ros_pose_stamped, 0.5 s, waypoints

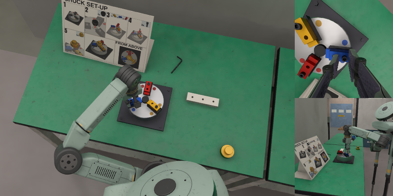R 587 53 969, 0 0 -100, -25 97 0, 22. Base. Camera 124 72 2256, 34 -7 -94, -16 -99 1
pose: {position: {x: 0.5869, y: 0.0529, z: 0.9691}, orientation: {x: 0.128, y: -0.992, z: -0.001, w: 0.002}}
gripper: {position: 0.0217}
base: {forward: 0.0000, left: 0.0000, turn_left: 0.000}

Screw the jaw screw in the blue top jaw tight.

pose: {position: {x: 0.5882, y: 0.0538, z: 0.9691}, orientation: {x: 0.660, y: -0.751, z: 0.000, w: 0.002}}
base: {forward: -0.0002, left: 0.0000, turn_left: 0.000}
